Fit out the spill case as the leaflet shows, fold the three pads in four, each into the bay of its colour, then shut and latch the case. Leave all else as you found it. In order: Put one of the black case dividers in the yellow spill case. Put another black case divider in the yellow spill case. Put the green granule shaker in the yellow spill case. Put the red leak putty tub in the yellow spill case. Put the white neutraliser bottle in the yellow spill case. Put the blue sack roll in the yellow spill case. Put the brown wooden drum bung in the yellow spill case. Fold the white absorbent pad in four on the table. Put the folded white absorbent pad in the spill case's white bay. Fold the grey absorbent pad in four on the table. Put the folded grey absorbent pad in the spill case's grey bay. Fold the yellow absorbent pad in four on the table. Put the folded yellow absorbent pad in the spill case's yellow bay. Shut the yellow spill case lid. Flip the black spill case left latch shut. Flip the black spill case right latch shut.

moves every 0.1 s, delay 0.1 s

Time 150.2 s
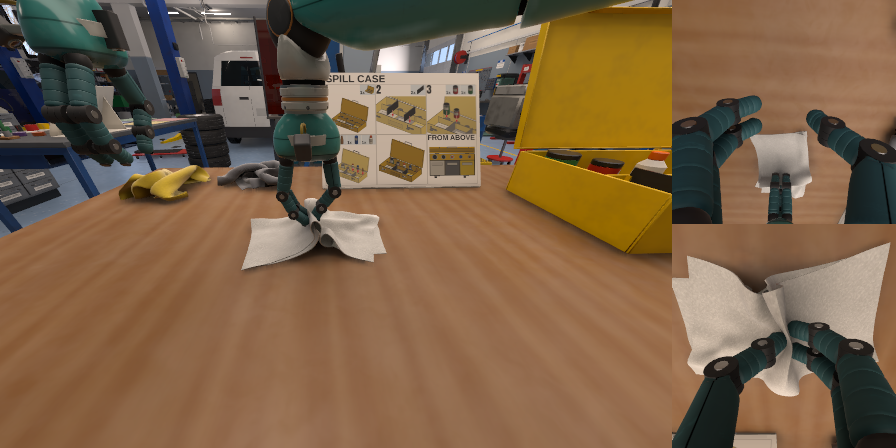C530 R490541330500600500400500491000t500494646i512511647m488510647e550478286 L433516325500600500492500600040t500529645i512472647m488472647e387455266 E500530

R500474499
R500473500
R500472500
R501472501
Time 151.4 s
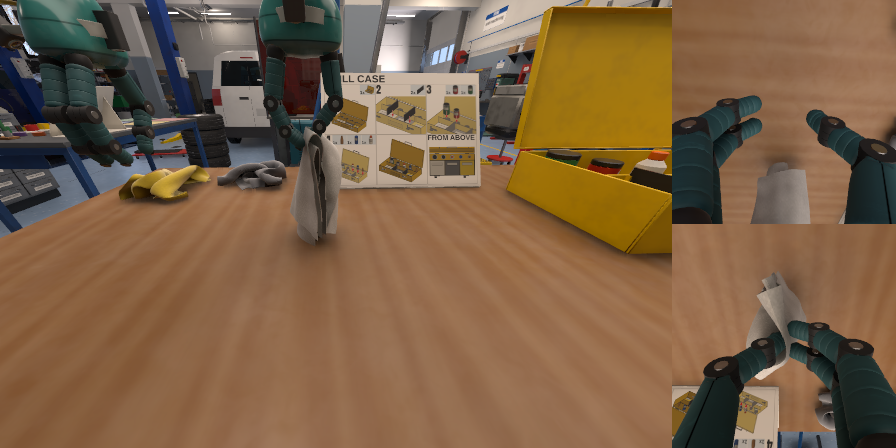C530 R490513330500600500400500490000t500494646i512511647m488510647e551462287 L433516325500600500492500600040t500529645i512472647m488472647e387455266 E500530

hold
hold
hold
hold
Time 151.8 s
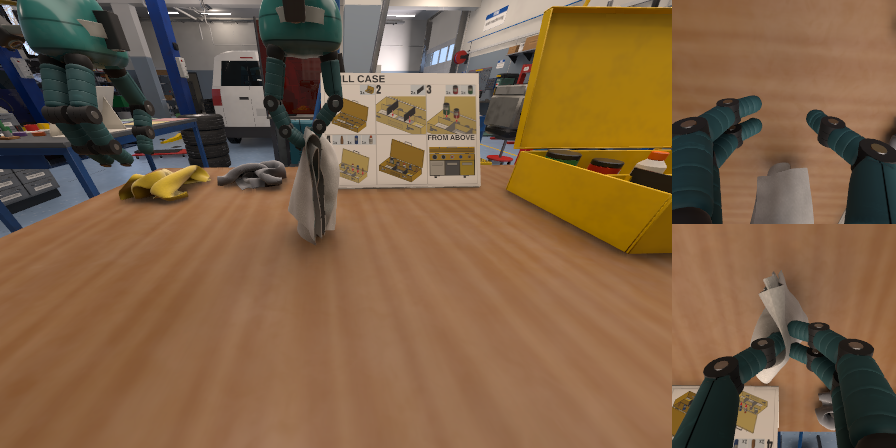C530 R490513330500600500400500490000t500494646i512511647m488510647e551462287 L433516325500600500492500600040t500529645i512472647m488472647e387455266 E500530

hold
hold
hold
hold
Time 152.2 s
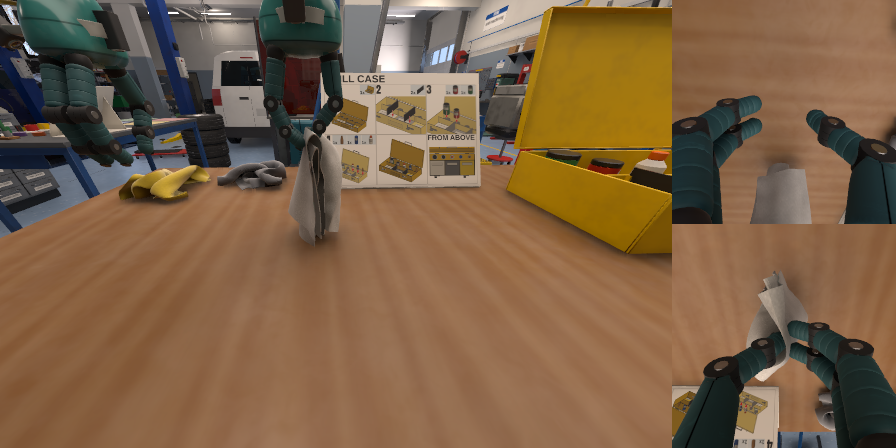C530 R490513330500600499400500490000t500494646i512511647m488510647e551462287 L433516325500600500492500600040t500529645i512472647m488472647e387455266 E500530

R504494500500497500500 L501499499500498500500
R510486500500493500500e509489500 L503497498500497500500
R516479500500489500500 L504494496500495500500
R521476500500486500500 L505492495500494500500
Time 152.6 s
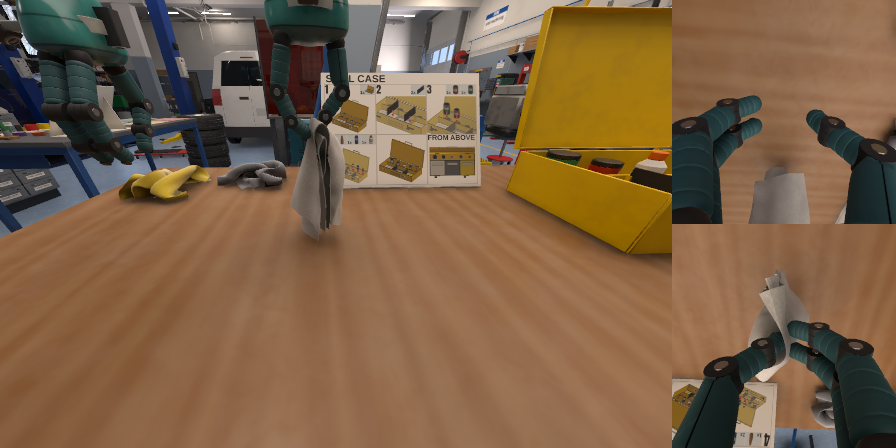C530 R493509330500600500401500483000t500494646i512511647m488510647e553460287 L434515324500600500489500599040t500529645i512472647m488472647e387455266 E500530

R524476500500485500500 L506492495500493500500
R526479500500485500500 L506492496500493500500
R525484500500485499500 L505492496500493500500
R524488501499485499500 L505491495500493499500
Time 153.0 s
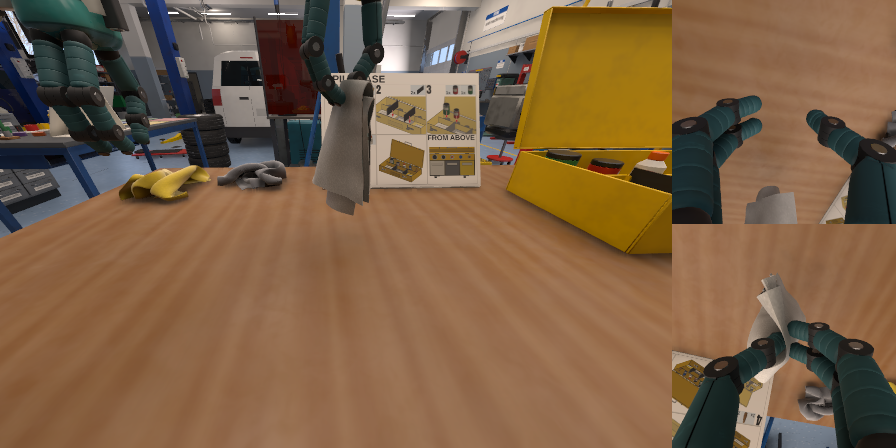C530 R502500330500600500407500464000t500494646i512511647m488510647e562455286 L436512322500600500480500598040t500529645i512472647m488472647e387453265 E500530

R524491500499485500500 L505491494500494499500
R525493499500485500500 L506491495499494500500
R525494497500486500500 L506491495499493500500
R524495496500486500500 L506491495500493500500
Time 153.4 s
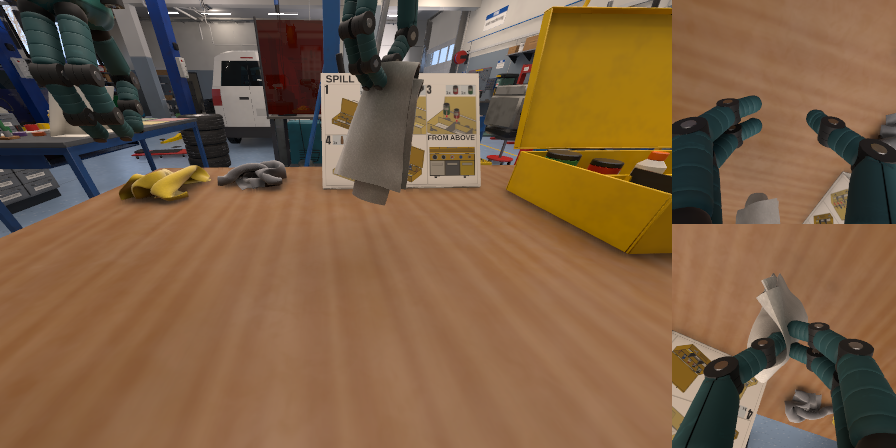C530 R515495330500600500419500441000t500495646i512511647m488510647e571454285 L439507320500600500469500595040t500529645i512472647m488472647e387451265 E500530

R523497497500485500500e521497495 L505491495500493500500
R523497497499485499500 L505491495500494500500
R523494498499485500500 L504491495500494500500
R523493498500485500500e520493492 L504492495500493500500
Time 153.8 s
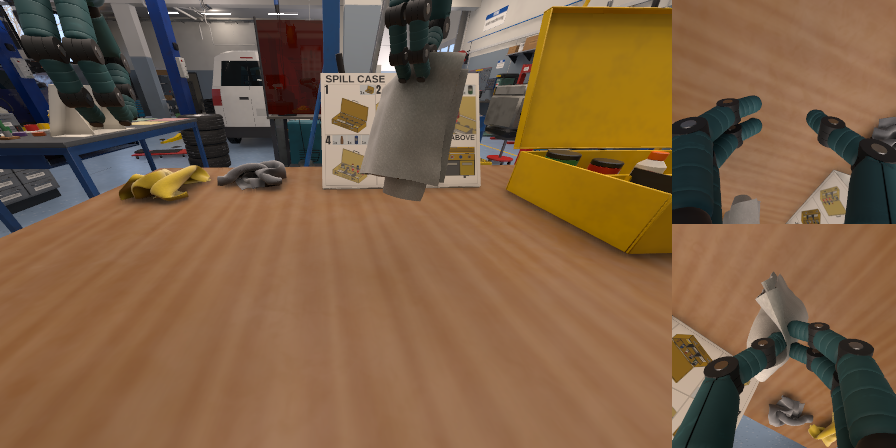C530 R525493328501600499435500424000t500495646i512511647m488510647e580453283 L441503318500600500459500591040t500529645i512472647m488472647e388449265 E500530

R524494498500485500500e520488491 L505492495500493500500
R524494497500485500500e519492491 L505492495500493500500
R525494498500485500500 L505492495499493500500
R525494498500485500500 L506491495499494500500
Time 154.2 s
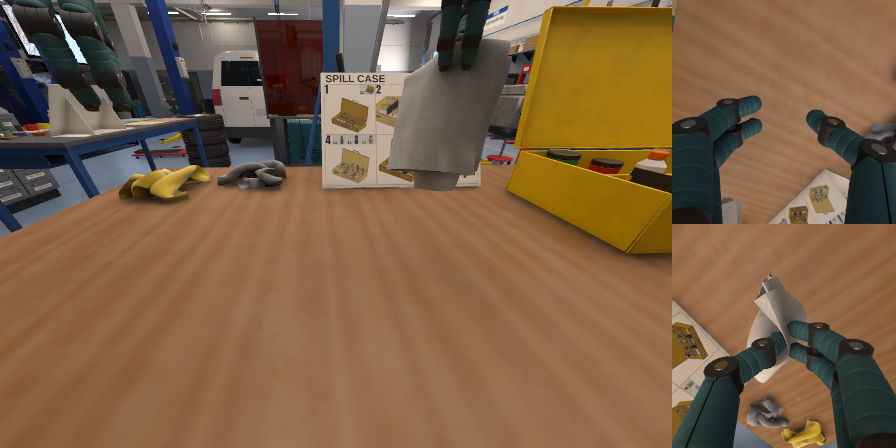C530 R536490327500600500454500411000t500495646i512511647m488510647e589449279 L443500315500600500449500586040t500529645i512472647m488472647e388447264 E500530

R524496498500486500500 L506491495500494500500
R524495498500486499500 L506491495500493500500
R525494498500485499500 L505491495500493500500
R525495498500485500500e516493489 L505492495500494500500
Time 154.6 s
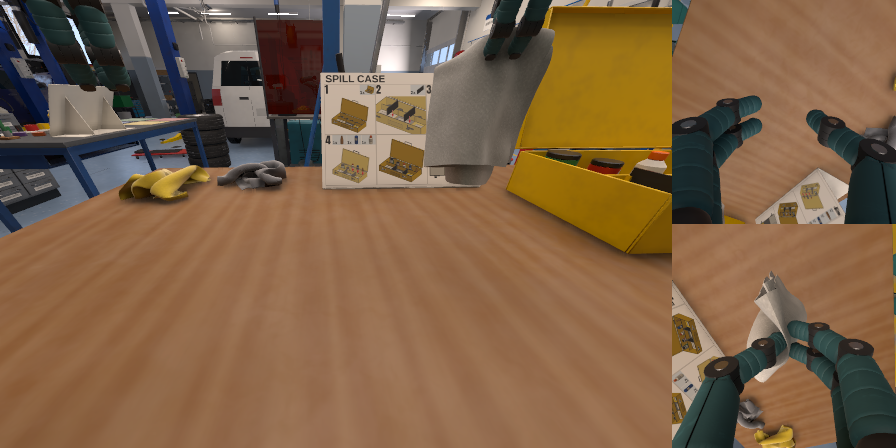C530 R547488326501600500475500403000t500495646i512511647m488510647e596449276 L445496313500600500441500581040t500529645i512472647m488472647e389445264 E500530

R523496498499486500500e515489487 L505493496500494500500
R520496497500488500500e513493490 L505494496500494500500
R516497498500491500500e510498493 L504495497500496500500
R511497499500494500500 L503497498500497500500
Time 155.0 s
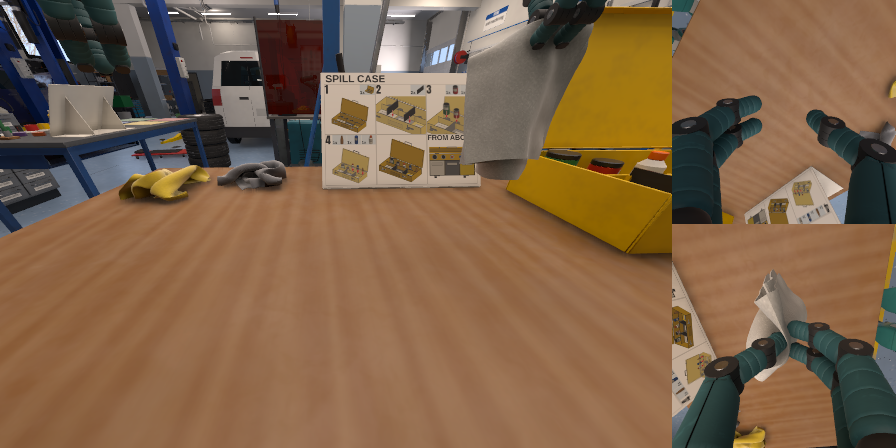C530 R557486325501600500495500400000t500495646i512511647m488510647e603446271 L448493311500600500434500575040t500529645i512472647m488472647e390443264 E500530

R505497500500497500500
hold
hold
R500500500
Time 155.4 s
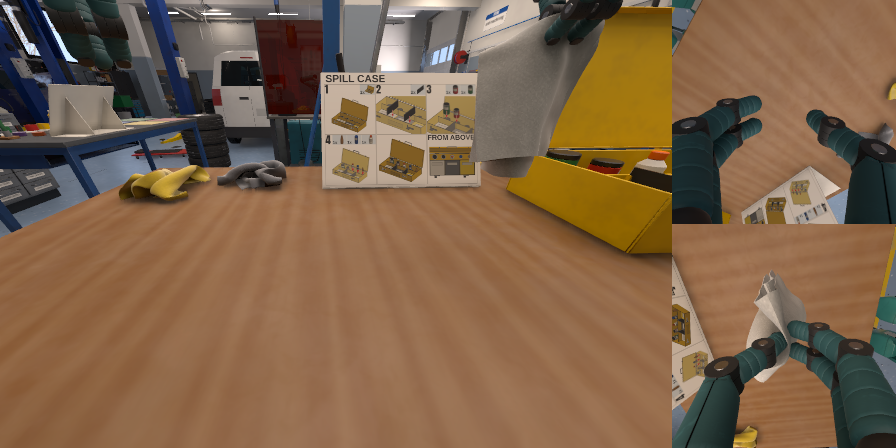C530 R559485325500600500499500400000t500495646i512511647m488510647e605446270 L448492311500600500432500574040t500529645i512472647m488472647e390442264 E500530

hold
hold
B500497500
B500493501
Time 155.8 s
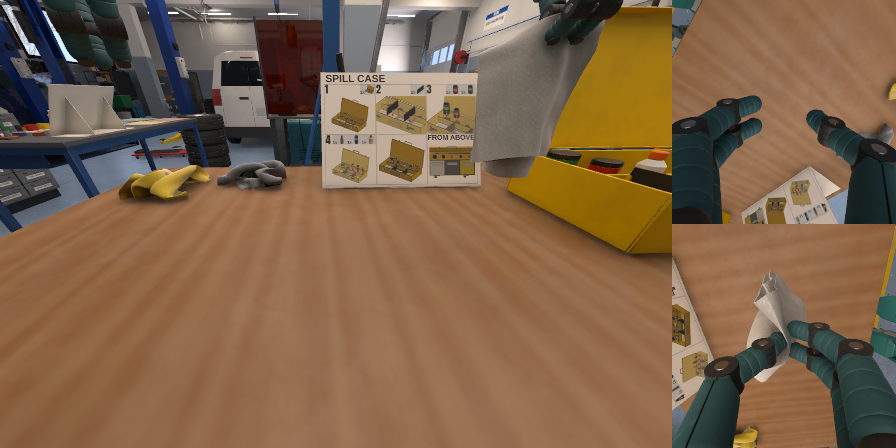C530 R559485325501600500499500400000t500495646i512511647m488510647e605446270 L448492311500600500432500574040t500529645i512472647m488472647e390442264 E500530

B501488501
B501484501
B501481501
B501478502
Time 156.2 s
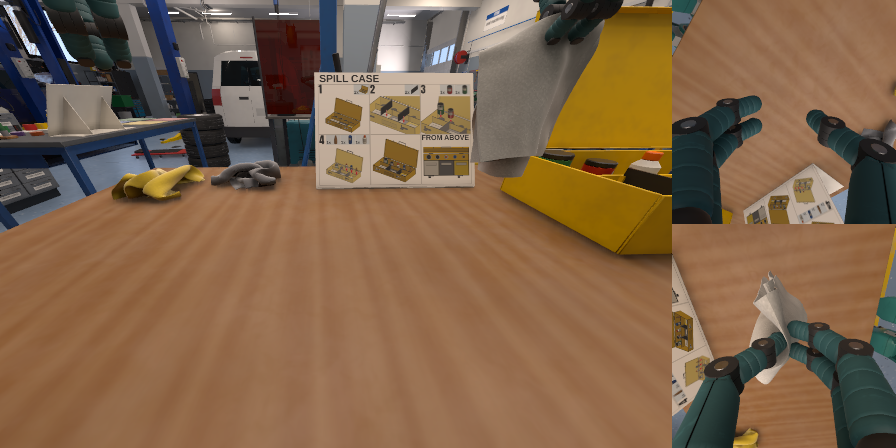C530 R559485325501600500499500400000t500495646i512511647m488510647e604446270 L448492311500600500432500574040t500529645i512472647m488472647e389442264 E500530

R500500499500499500500 B501475502
R501500500 B502472502
B502469503
B502467503
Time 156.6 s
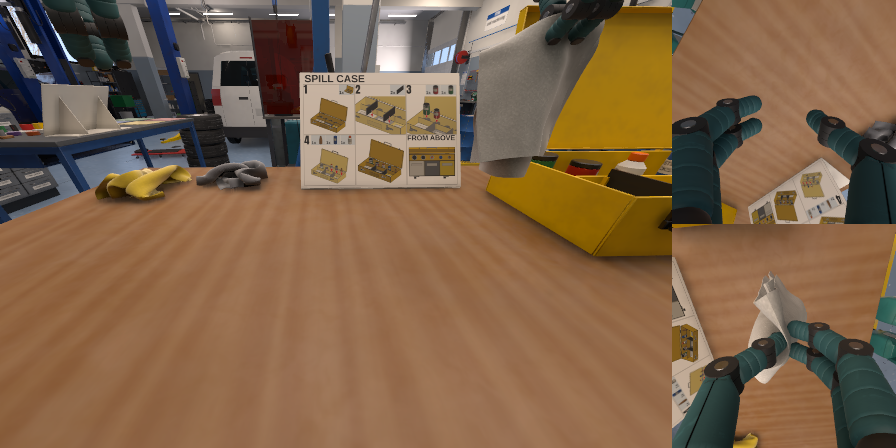C530 R559485325501600500500500400000t500495646i512511647m488510647e603446270 L448492311500600500432500574040t500529645i512472647m488472647e388442264 E500530

B502465503
B502464503
B502463503
B502463503
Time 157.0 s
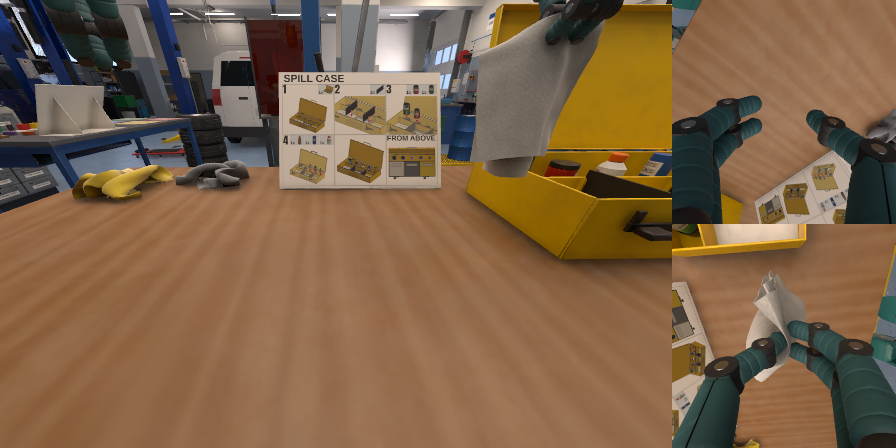C530 R559485325501600500500500400000t500495646i512511647m488510647e603446270 L448492311500600500432500574040t500529645i512472647m488472647e388442264 E500530

B502463503
B502463503
B501464503
B501465502
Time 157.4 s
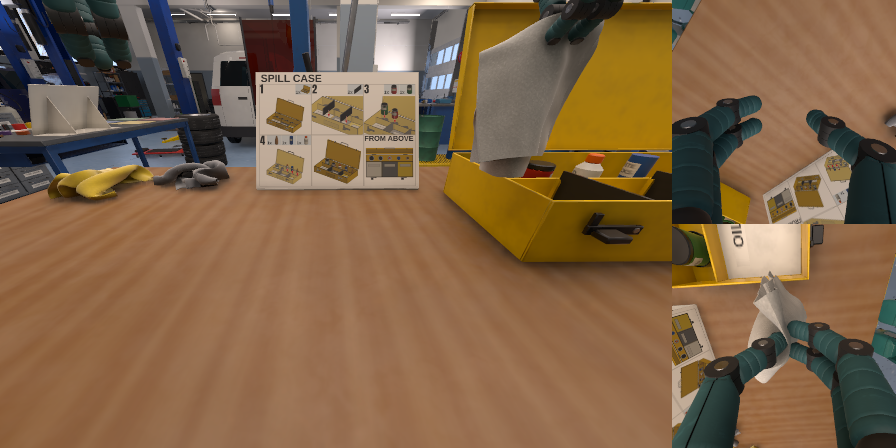C530 R559485325501600500500500400000t500495646i512511647m488510647e603446270 L448492311500600500432500574040t500529645i512472647m488472647e388442264 E500530

B502467502
B502469503
B502471503
L499500500 B501474502
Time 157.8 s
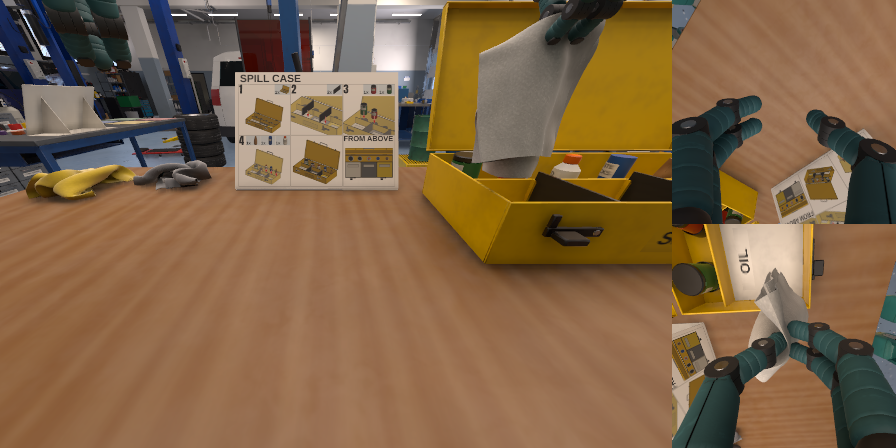C530 R559485325501600500500500400000t500495646i512511647m488510647e603446269 L448492311500600500432500574040t500529645i512472647m488472647e388442264 E500530

B501478501
B501481501
B501484502
B501488501
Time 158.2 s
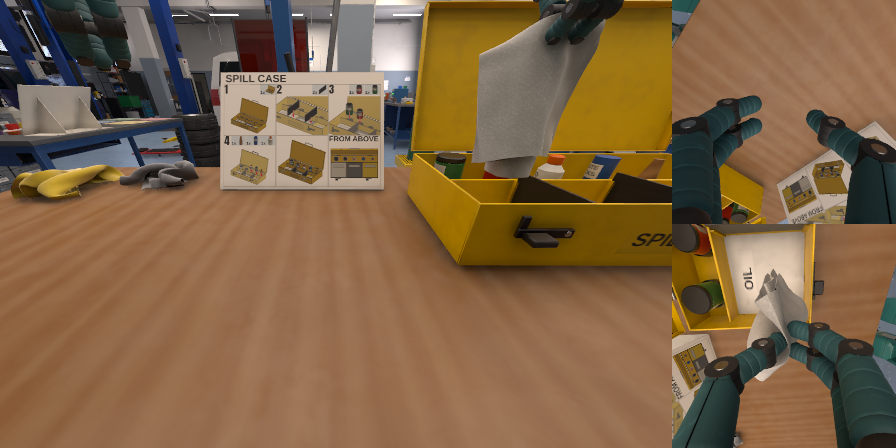C530 R559485325501600500500500400000t500495646i512511647m488510647e604446270 L448492311500600500432500574040t500529645i512472647m488472647e390442264 E500530

B500492501
hold
hold
hold
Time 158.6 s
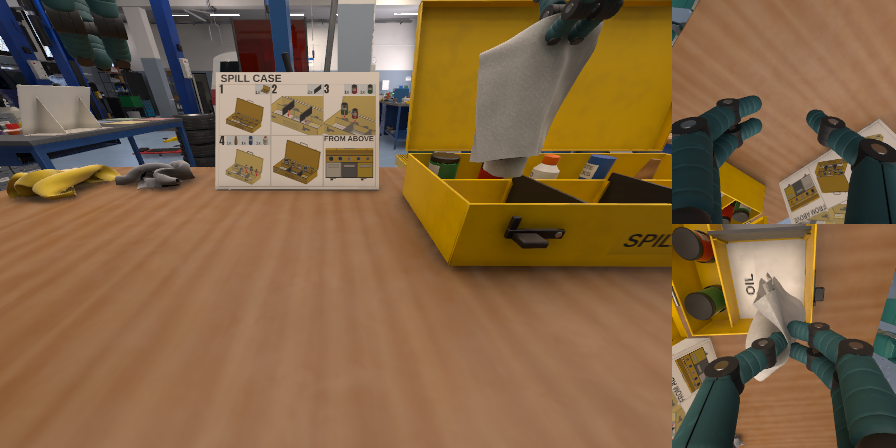C530 R559485325500600500500500400000t500495646i512511647m488510647e604446270 L448492311500600500432500574040t500529645i512472647m488472647e390442264 E500530

hold
hold
hold
hold
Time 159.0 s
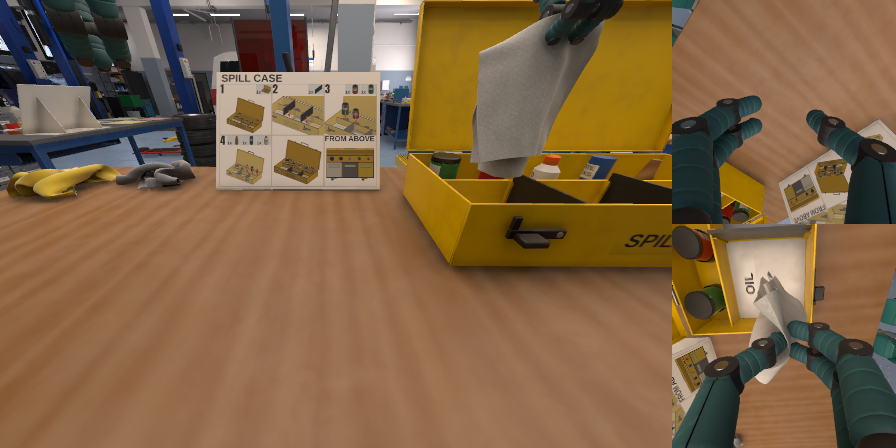C530 R559485325501600500500500400000t500495646i512511647m488510647e605446270 L448492311500600500432500574040t500529645i512472647m488472647e390442264 E500530

hold
hold
hold
hold
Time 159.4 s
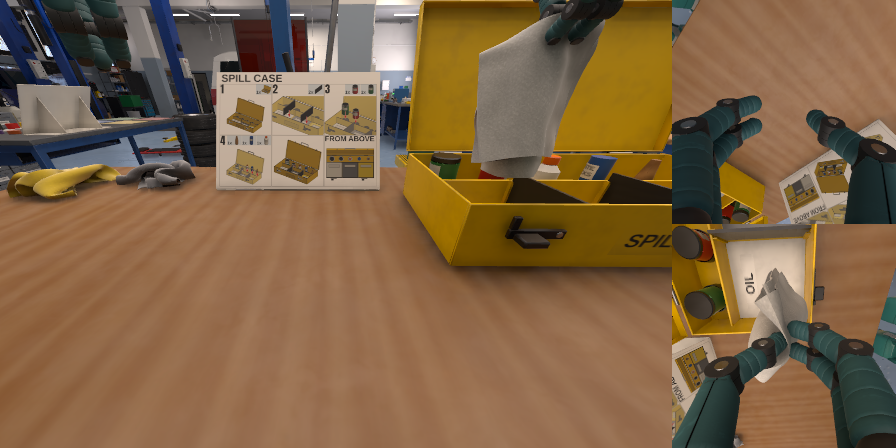C530 R559485325501600500500500400000t500495646i512511647m488510647e605446270 L448492311500600500432500574040t500529645i512472647m488472647e390442264 E500530

hold
hold
hold
hold
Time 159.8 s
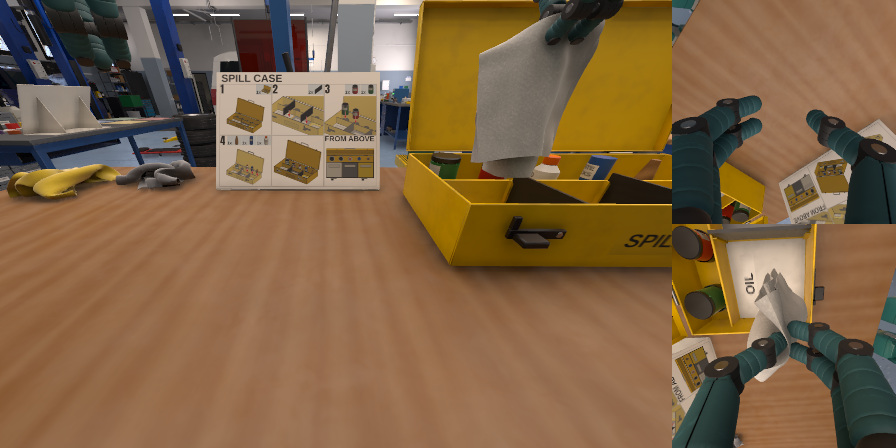C530 R559485325501600500500500400000t500495646i512511647m488510647e605446270 L448492311500600500432500574040t500529645i512472647m488472647e390442264 E500530

hold
hold
hold
hold
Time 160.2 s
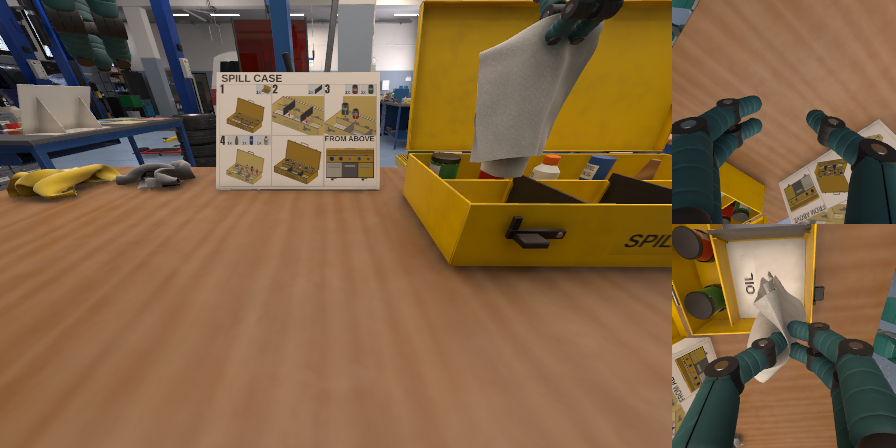C530 R559485325501600500500500400000t500495646i512511647m488510647e605446270 L448492311500600500432500574040t500529645i512472647m488472647e390442264 E500530

hold
hold
hold
hold
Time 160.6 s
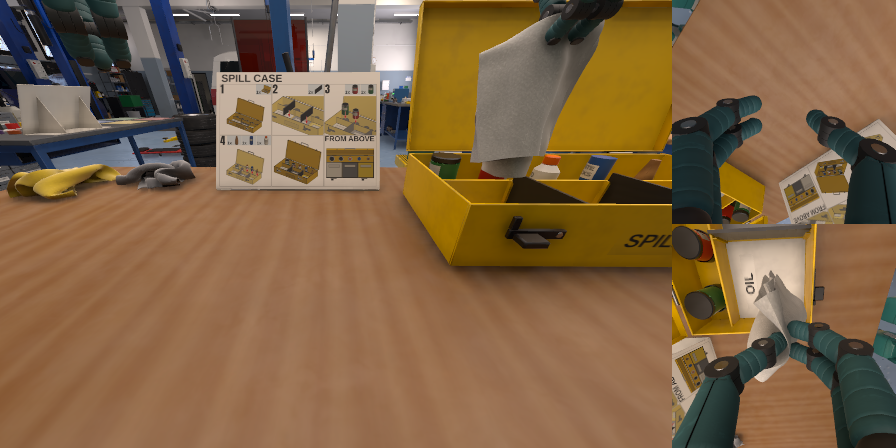C530 R559485325501600500500500400000t500495646i512511647m488510647e605446270 L448492311500600500432500574040t500529645i512472647m488472647e390442264 E500530

hold
hold
hold
hold
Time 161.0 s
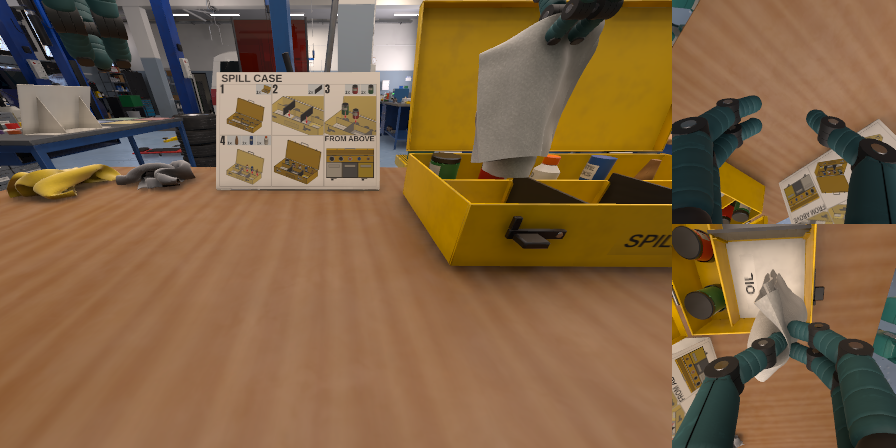C530 R559485325501600500500500400000t500495646i512511647m488510647e605446270 L448492311500600500432500574040t500529645i512472647m488472647e390442264 E500530

hold
hold
hold
hold
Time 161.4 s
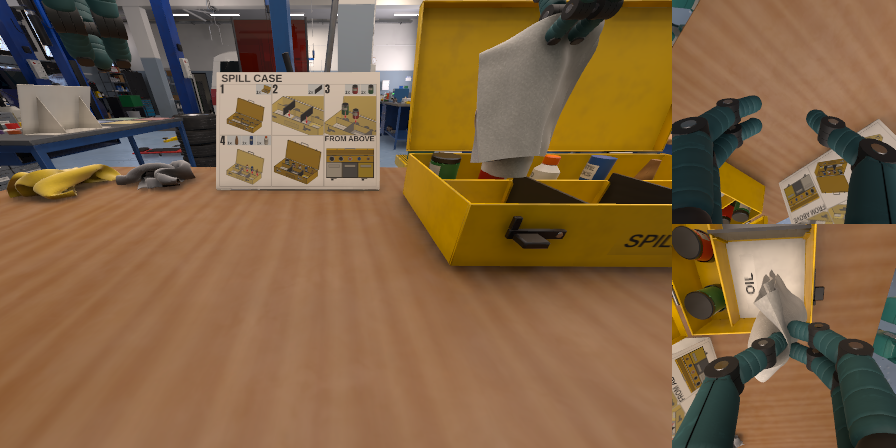C530 R559485325501600500500500400000t500495646i512511647m488510647e605446270 L448492311500600500432500574040t500529645i512472647m488472647e390442264 E500530

hold
hold
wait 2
R504506498
R508513496
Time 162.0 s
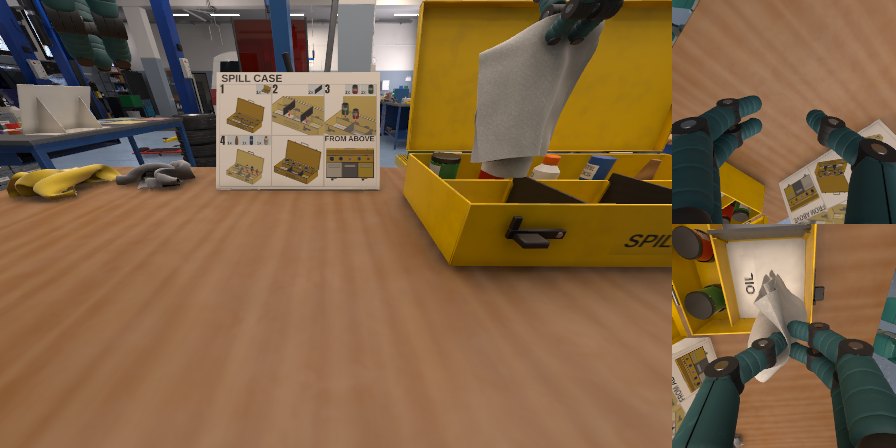C530 R559485325501600500500500400000t500495646i512511647m488510647e605446270 L448492311500600500432500574040t500529645i512472647m488472647e390442264 E500530

R513519494
R516523492
R513526491
R508528492
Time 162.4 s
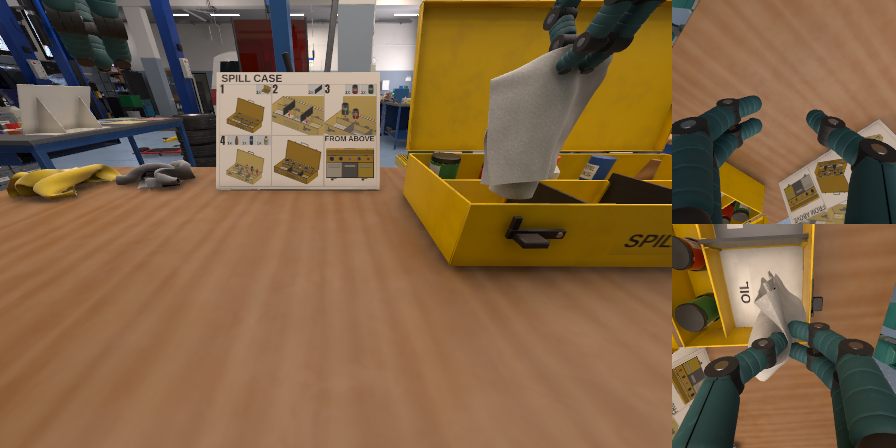C530 R563492323501600500500500400000t500495646i512511647m488510647e610450266 L448492311500600500432500574040t500529645i512472647m488472647e390442264 E500530

R504529494
R502529496
R500527499
R500525502e501508501
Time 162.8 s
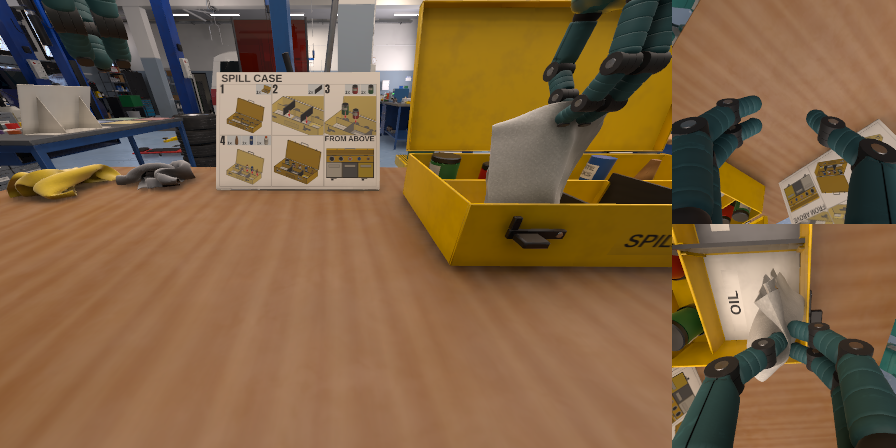C530 R566504320501600500500500400000t500495646i512511647m488510647e615455264 L448492311500600500432500574040t500529645i512472647m488472647e390442264 E500530

R500521506e498506503
R500517510
R500515513
R501515514
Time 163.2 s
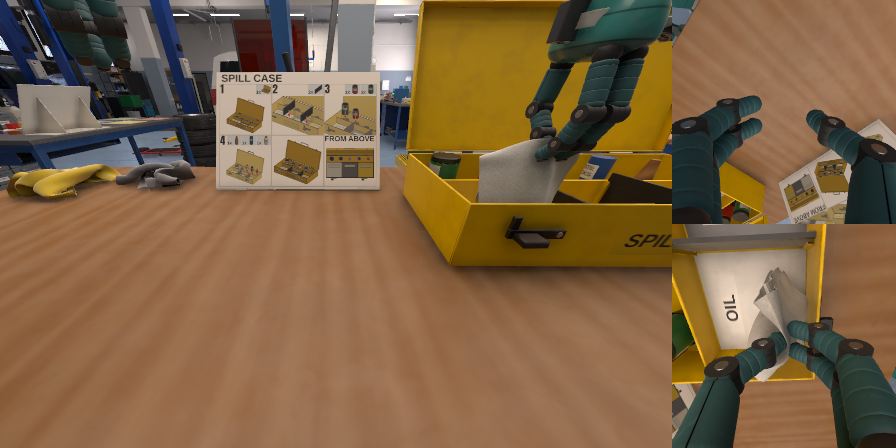C530 R566515322501600500500500400000t500495646i512511647m488510647e614459265 L448492311500600500432500574040t500529645i512472647m488472647e390442264 E500530

R500514514
R500514514
R500515514
R500515514
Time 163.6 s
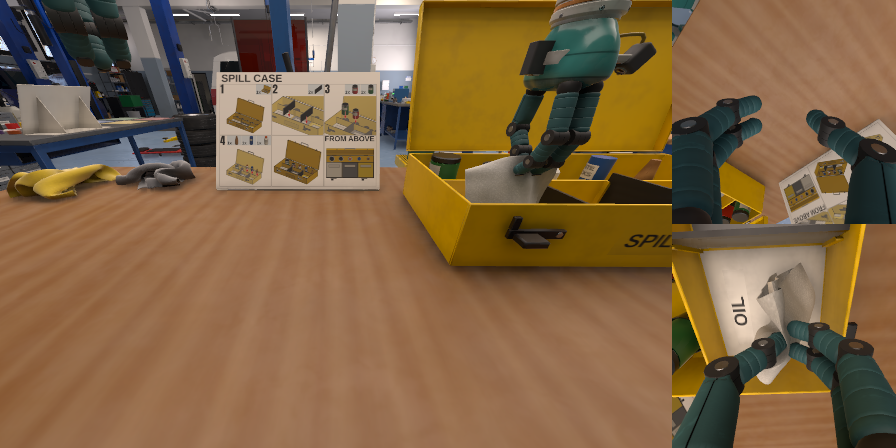C530 R566522329500600500500500400000t500495646i512511647m488510647e611463269 L448492311500600500432500574040t500529645i512472647m488472647e390442264 E500530

R500515514
R500515514
R500515514
R500515514
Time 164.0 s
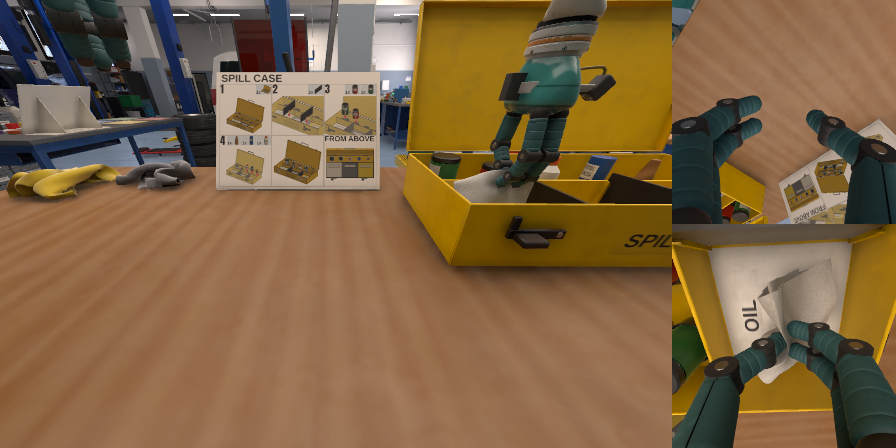C530 R567529335501600500500500400000t500495646i512511647m488510647e606467272 L448492311500600500432500574040t500529645i512472647m488472647e390442264 E500530

R500515514
R500515513
R500514512
R500512510
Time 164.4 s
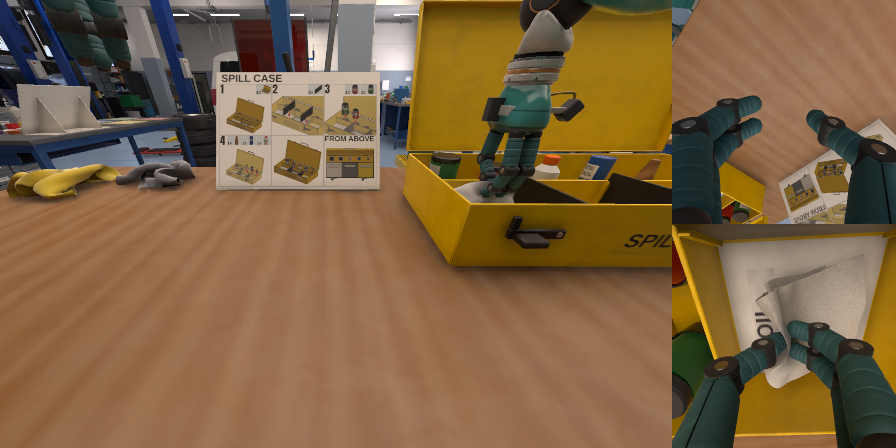C530 R566535341500600500500500400000t500495646i512511647m488510647e601471275 L448492311500600500432500574040t500529645i512472647m488472647e390442264 E500530

R500509508
R500506506
R500503503
hold
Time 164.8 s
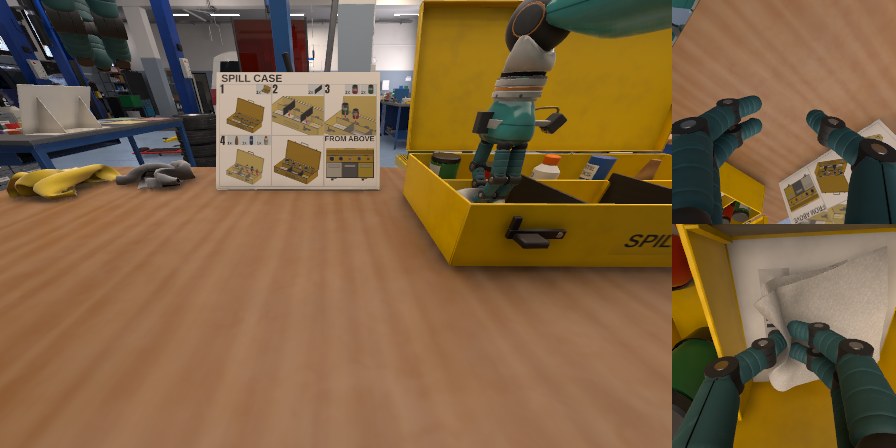C530 R567539344501600500500500400000t500495646i512511647m488510647e598473277 L448492311500600500432500574040t500529645i512472647m488472647e390442264 E500530

hold
hold
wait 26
R500503502
R500506503
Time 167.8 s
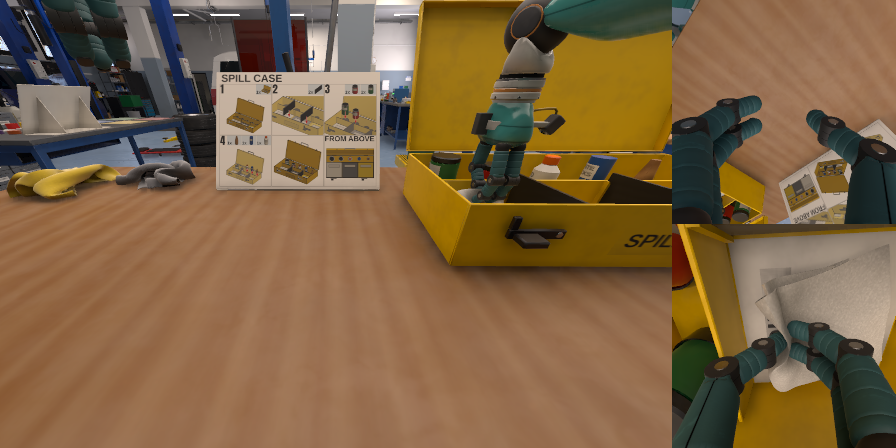C530 R566540345501600500500500400000t500495646i512511647m488510647e598473278 L448492311500600500432500574040t500529645i512472647m488472647e390442264 E500530

R501508503
R501507504
hold
R500501501
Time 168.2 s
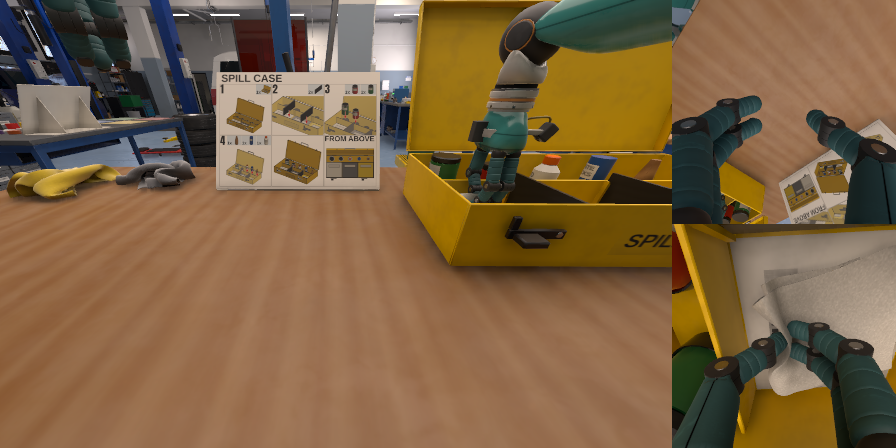C530 R567543346501600500500500400000t500495646i512511647m488510647e596475278 L448492311500600500432500574040t500529645i512472647m488472647e390442264 E500530

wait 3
R500499500
R499497500t500514492i500488495m500488495
R499496500t500499497i500499498m500499498
R500496500t500486499i500508499m500509499
